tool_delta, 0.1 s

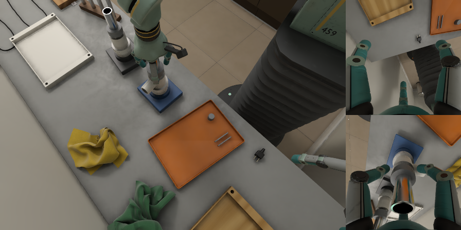R -71 490 338, -1 100 1, -81 0 -59, 68, tips 0 -42 147, 36 21 147, -36 21 147. L 313 391 -5, 0 100 0, -81 0 59, 142, tips 0 82 147, 71 -41 147, -71 -41 147. Base. Camera 1511, -3 94 34, 100 3 0

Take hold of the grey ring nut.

R500500500500500500498t500502500i498499500m502499500 L500500500 B500500500
